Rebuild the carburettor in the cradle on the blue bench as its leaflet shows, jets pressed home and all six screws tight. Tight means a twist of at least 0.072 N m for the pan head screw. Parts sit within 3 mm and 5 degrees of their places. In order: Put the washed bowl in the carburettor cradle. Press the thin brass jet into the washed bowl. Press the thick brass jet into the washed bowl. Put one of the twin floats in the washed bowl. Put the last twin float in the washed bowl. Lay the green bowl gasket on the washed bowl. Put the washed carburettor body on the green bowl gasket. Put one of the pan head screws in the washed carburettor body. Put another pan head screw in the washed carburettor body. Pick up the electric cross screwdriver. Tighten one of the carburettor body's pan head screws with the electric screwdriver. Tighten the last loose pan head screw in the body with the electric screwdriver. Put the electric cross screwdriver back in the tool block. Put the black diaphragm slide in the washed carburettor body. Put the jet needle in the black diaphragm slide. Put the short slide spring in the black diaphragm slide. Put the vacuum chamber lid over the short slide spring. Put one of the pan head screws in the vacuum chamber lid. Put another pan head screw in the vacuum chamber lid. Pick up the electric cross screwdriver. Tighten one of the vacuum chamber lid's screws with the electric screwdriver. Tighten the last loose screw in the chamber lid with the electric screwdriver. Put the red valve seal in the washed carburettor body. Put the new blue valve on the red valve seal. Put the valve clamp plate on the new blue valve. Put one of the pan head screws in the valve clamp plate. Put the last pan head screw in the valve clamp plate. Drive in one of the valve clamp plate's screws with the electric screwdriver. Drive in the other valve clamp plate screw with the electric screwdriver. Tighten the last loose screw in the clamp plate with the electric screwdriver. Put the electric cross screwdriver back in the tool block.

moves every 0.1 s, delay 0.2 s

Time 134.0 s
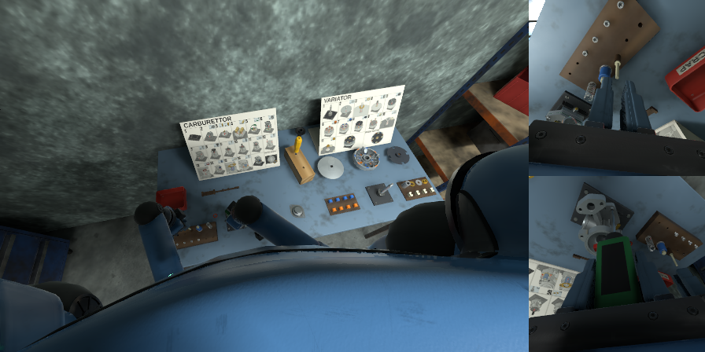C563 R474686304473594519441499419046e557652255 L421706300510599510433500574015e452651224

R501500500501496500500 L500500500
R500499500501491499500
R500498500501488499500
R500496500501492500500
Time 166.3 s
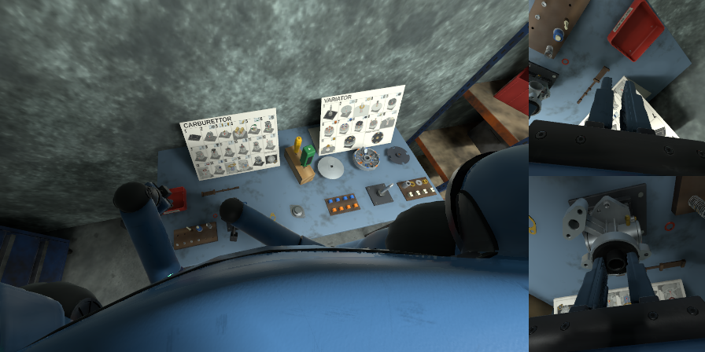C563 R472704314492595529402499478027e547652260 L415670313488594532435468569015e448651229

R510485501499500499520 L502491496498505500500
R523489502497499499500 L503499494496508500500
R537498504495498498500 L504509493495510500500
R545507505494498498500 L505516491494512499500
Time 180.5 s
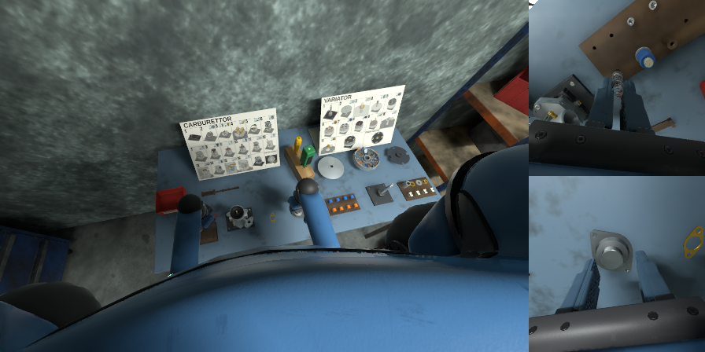C563 R538722323500600500405500468047e554651245 L441714304500600500416500554015e446651224

hold
hold
hold
hold
L504491501
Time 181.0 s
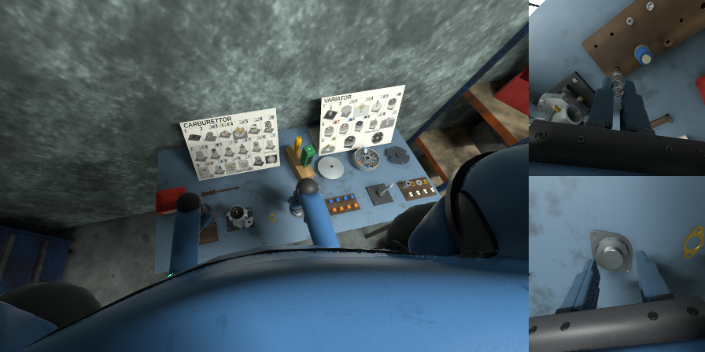C563 R538722323500600500405500468047e554651245 L441712304500600500416500554015e446651224

L509483503501500501500
L516479506502500501500
L522476508503499501500
L527471510502499501500
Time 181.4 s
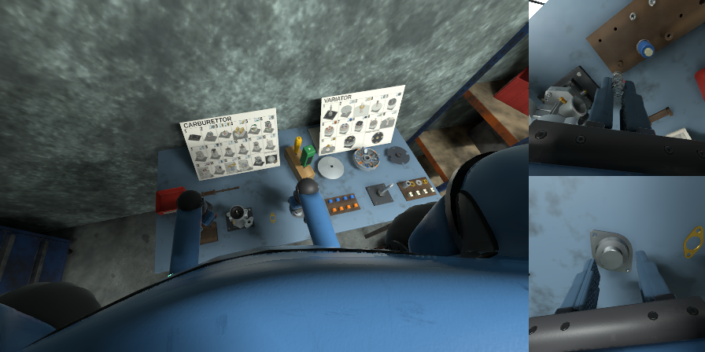C563 R538722323500600500405500468047e554651245 L444707305499600501416499554015e446651224

L530468512
L534472512
L537479511498501499500
L534488509497501498500
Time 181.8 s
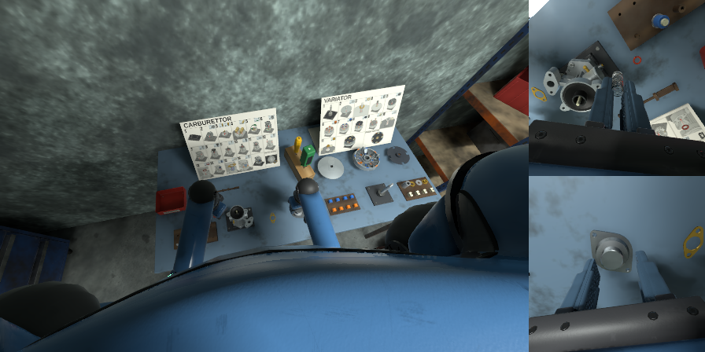C563 R538722323500600500405500468047e554651245 L459693311497600504415496553015e445652232

L530496507497500498500
L521503504498500498500
L511507501
L504506500
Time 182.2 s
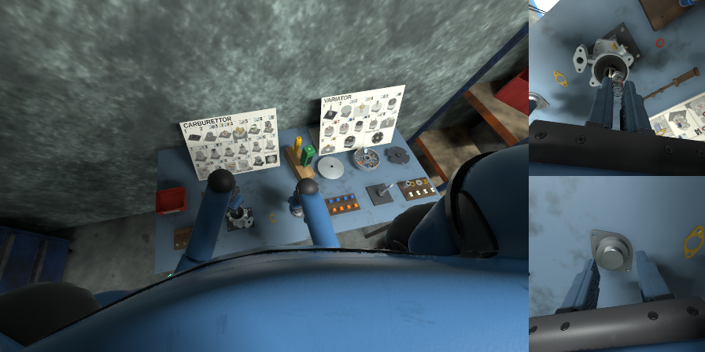C563 R538722322500600500405500468047e554651245 L471690314499600500416500554015e447652240

hold
hold
hold
L500502500
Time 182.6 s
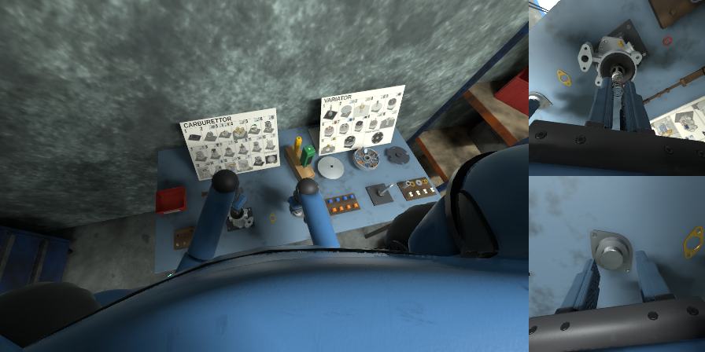C563 R538722323500600500405500468047e554651245 L473692314500600500416500554015e447652240

L500504500
L500504500
L500504500
L500504500
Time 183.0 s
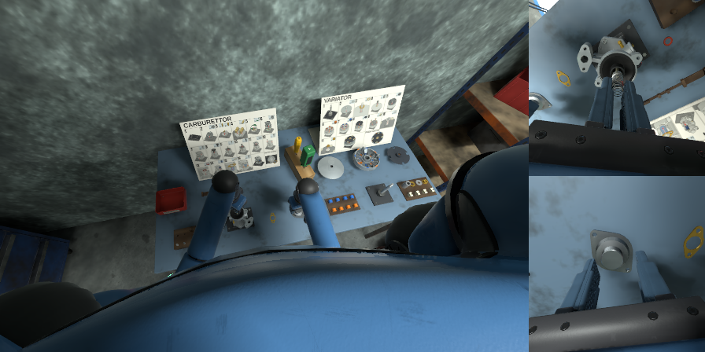C563 R538722323500600500405500468047e554651245 L472693314500600500416500554015e447652240

L500503500
L500503500
L500503500
L500503500
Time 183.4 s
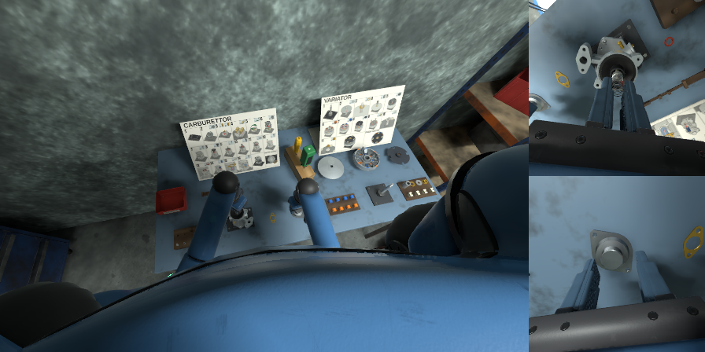C563 R538722323500600500405500468047e554651245 L473695314500600500416500554015e447652240

L500503500
hold
hold
hold
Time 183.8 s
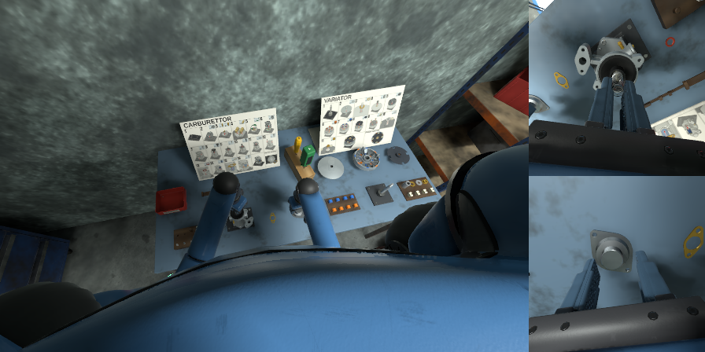C563 R538722323500600500405500468047e554651245 L473696314500600500416500554015e447652240

L500504499
L500508499
L500511500
L500511500
L500509500
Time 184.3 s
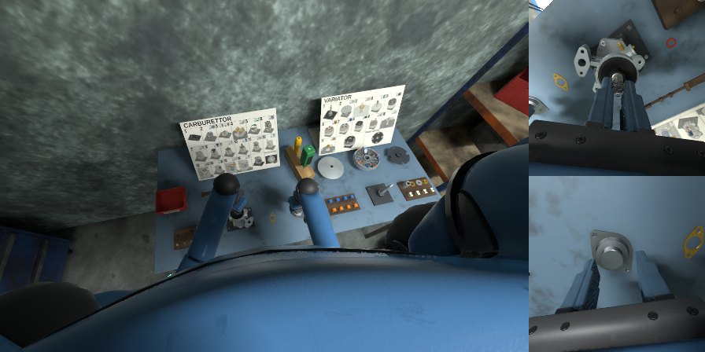C563 R538722323500600500405500468047e554651245 L473698314500600500416500554015e447652239

L500506500500500500514
L500503500500500500507
hold
hold
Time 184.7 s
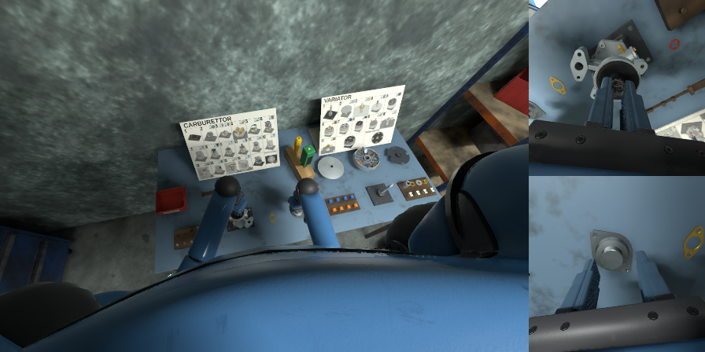C563 R538722323500600500405500468047e554651245 L473702314500600500416500554015e447652239

L500498500
L499489499
L496482497500498500497
L484487491501494501500
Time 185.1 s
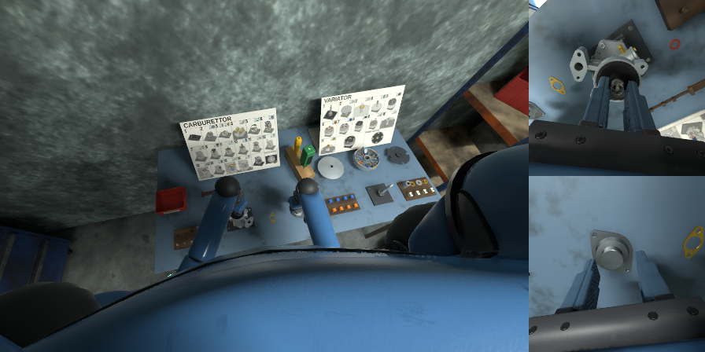C563 R538722323500600500405500468047e554651245 L473702314500600500416500554022e447652239

L470496485502489501500
L462505479502485501500
L459512476501483501500
L462517478500482501500
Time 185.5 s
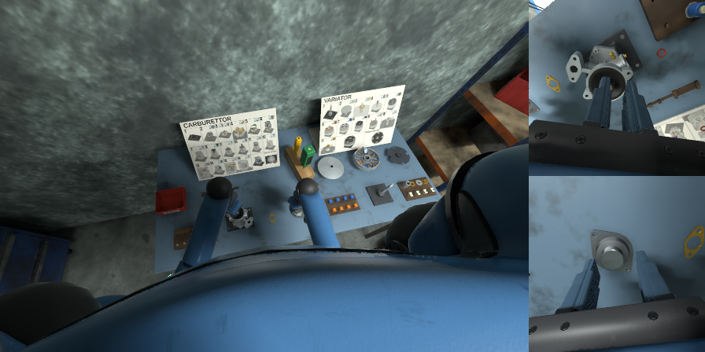C563 R538722322500600500405500468047e554651245 L465697310499600502411499546019e445652233

L466519480500482500500
L470520482500482500500
L473519485500482500500
L475519488500482500500
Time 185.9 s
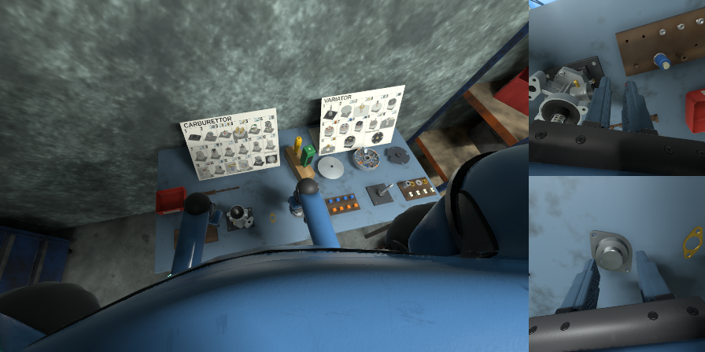C563 R538722323500600500405500468047e554651245 L449704300499600502402499520019e445650220

L477520489499483500500
L480519491499485500500
L481517492499488500500
L483514493500492500500
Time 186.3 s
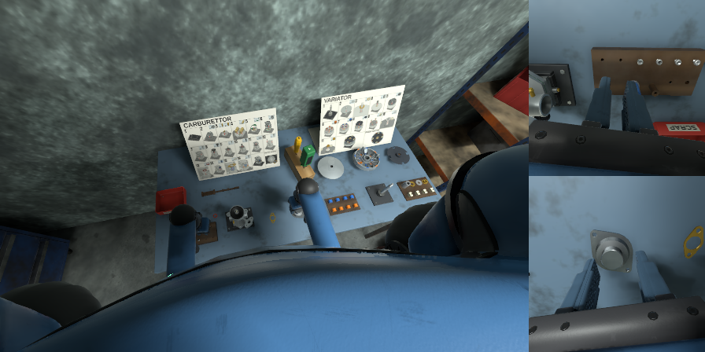C563 R538722323500600500405500468047e554651245 L437713294499600501400499492019e449649215

L486511494500495500500
L492506495
hold
hold
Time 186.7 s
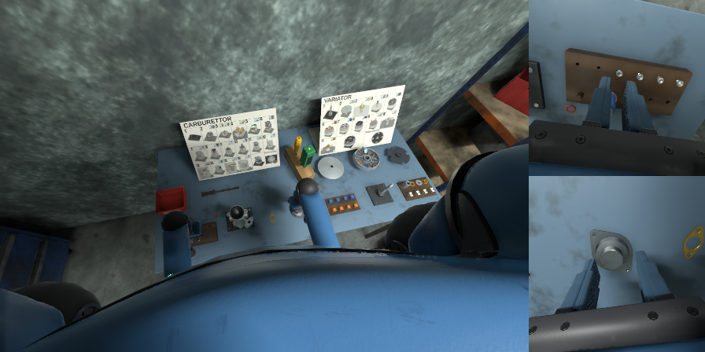C563 R538722323500600500405500468047e554651245 L429720291500600500402500478019e452649215

hold
R503505502
R506510503
R504512503
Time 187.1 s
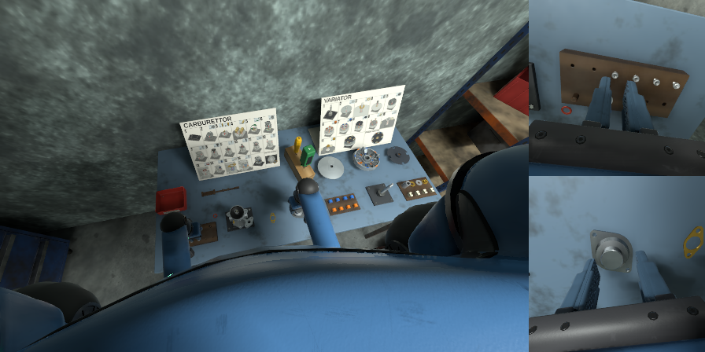C563 R538723323500600500405500468047e554651246 L429720291500600500402500478019e452649215

R501511502
R501509500
R500506499
R500503499
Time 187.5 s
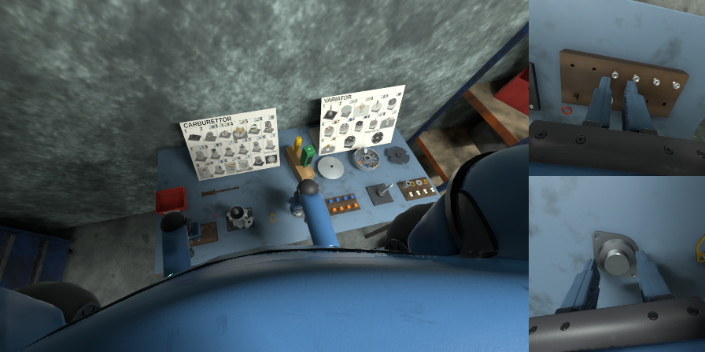C563 R539727324500600500405500468047e553651247 L429720290500600500402500478019e452649215

hold
hold
R500500500500500500475
hold
hold
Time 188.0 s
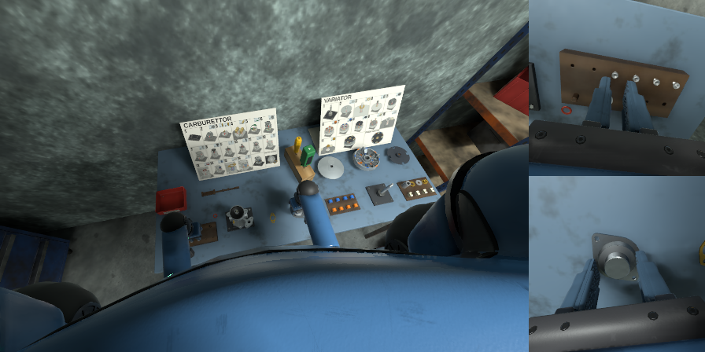C563 R539729324500600500405500468047e553651247 L429720290500600500402500478019e452649215

hold
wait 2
R500499500
R500494500
R500488500
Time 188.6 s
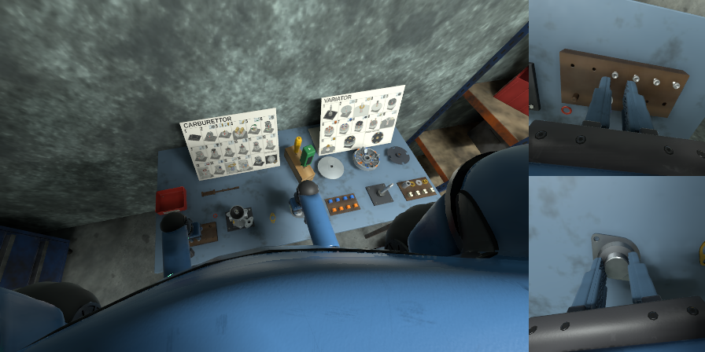C563 R539729324500600500405500468030e553651247 L429720290500600500402500478019e452649215

R500486500
R500487500
R501492500
hold
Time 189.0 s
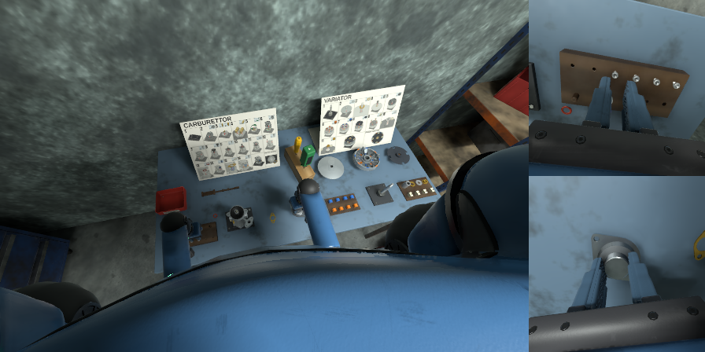C563 R539724324500600500405500468030e553651246 L429720290500600500402500478019e452649215

R500499500
hold
R499499500
R493493499500498500500
R485485498500495500500
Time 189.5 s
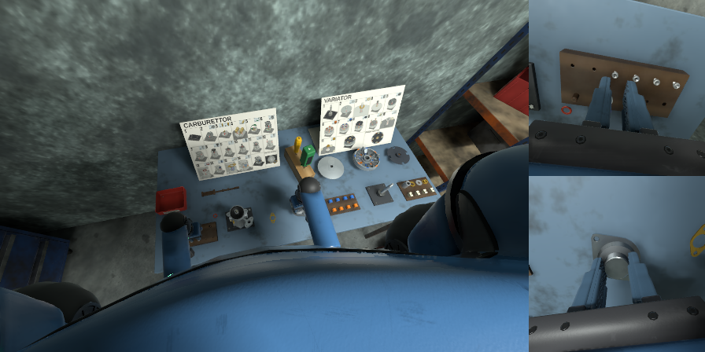C563 R540723324500600500405500468030e553651246 L429720290500600500402500478019e452649215

R476482497499491500500
R468481495499488501500
R461479494500485501500
R458478492500483501500
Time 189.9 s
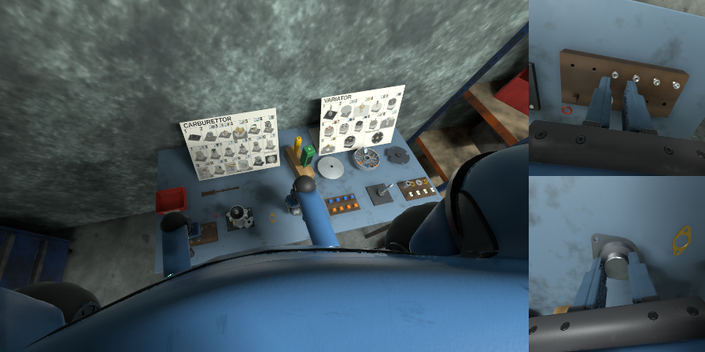C563 R531716323500600499409500458030e555651247 L429720291500600500402500478019e452649215

R457478491499482501500
R458478490499482501500
R458478491499482501500
R456479492500482501500
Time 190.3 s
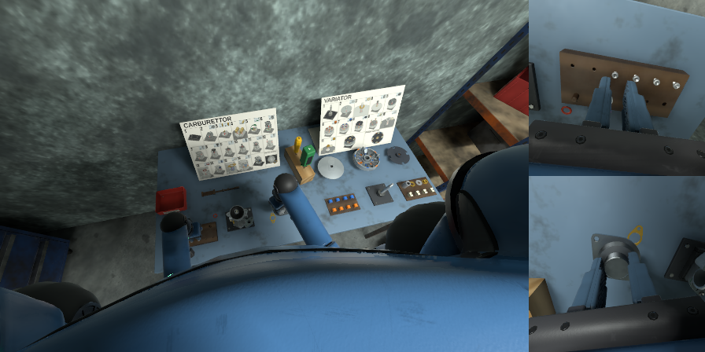C563 R513706319500600499423500436030e555652252 L429720290500600500402500478019e452649215

R456481492500482500500
R457483492500482500500
R459485494499482500500
R461487496500483500500
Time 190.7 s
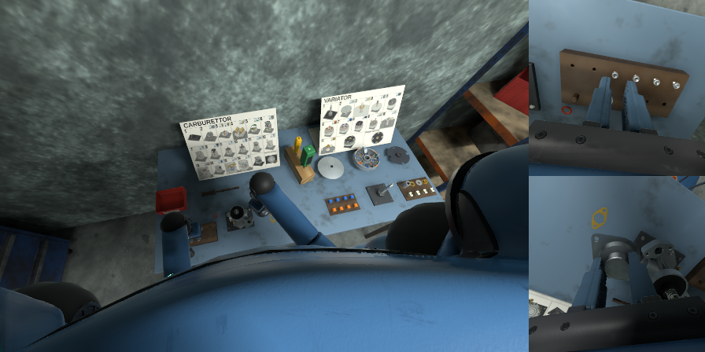C563 R494698315500600500443500418030e548652260 L429720290500600500402500478019e452649215

R465492498500486500500
R471498500500488501500
R480504501500492501500
R488508500500495500500
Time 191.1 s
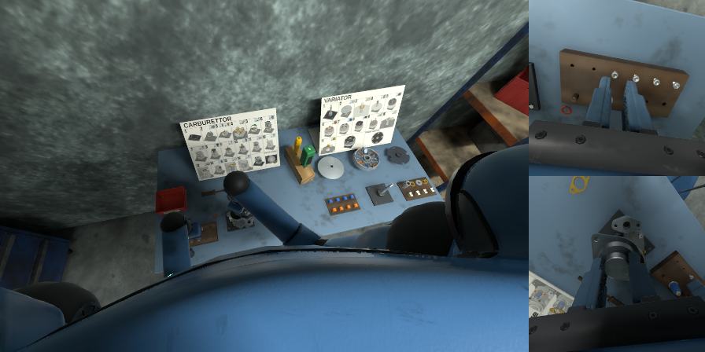C563 R477693313501600500465500406030e539650267 L429720290500600500402500478019e452649215

R495506500
R499502500
hold
hold
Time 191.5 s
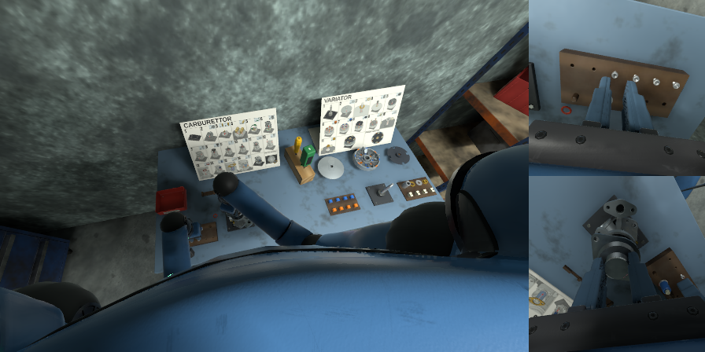C563 R472696313501600500471500404030e537650268 L429720290500600500402500478019e452649215

R500503499
R499505499
R499506500
R499507501500500501500
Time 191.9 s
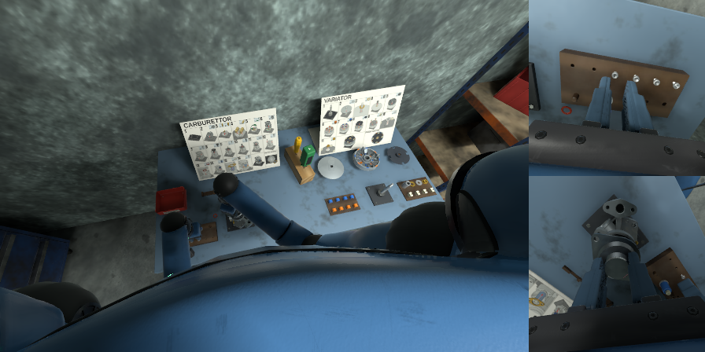C563 R472697313500600500471500404030e537650268 L429720290500600500402500478019e452649215

R500508500
R501508500
R500505500
R500502500
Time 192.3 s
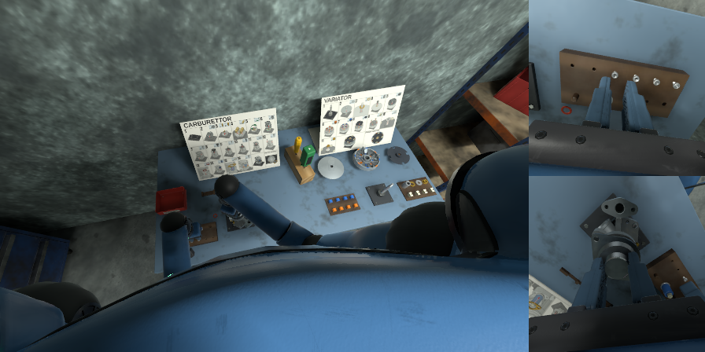C563 R472700313500600500471500404030e537650268 L429720290500600500402500478019e452649215

R500501500
R500502500
hold
hold
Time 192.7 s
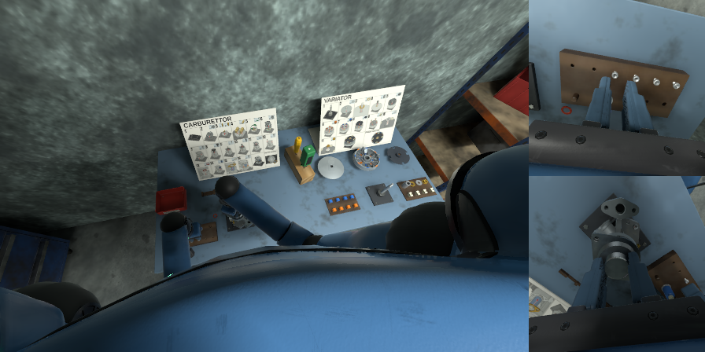C563 R472702313500600500471500404030e537650267 L429720290500600500402500478019e452649215

R500500500500500500515
R500500500500500500508
hold
hold
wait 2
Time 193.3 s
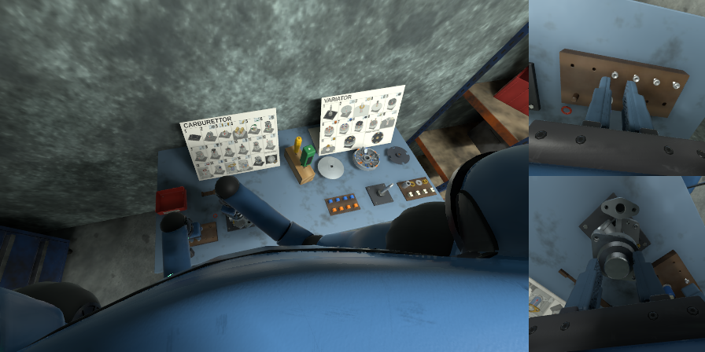C563 R472702314500600500471500404038e537650267 L429720290500600500402500478019e452649215

R500494500 L500500500500498500500
R500484501 L500500500500495500500
R506479506500503500532 L500499500500493500500
R518481512500508499500 L500499500500490500500
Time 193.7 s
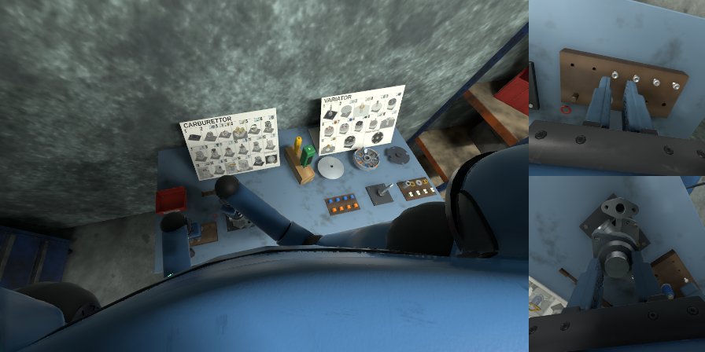C563 R472698314499600500471500404038e537650268 L429720290500600500403500475019e452649215

R528486518500513499500 L500499500500489500500
R533492523500516500500 L501499500500490500500
R534495526500517500500 L501499500500491500500
R534496525500518500500 L501500500500493500500
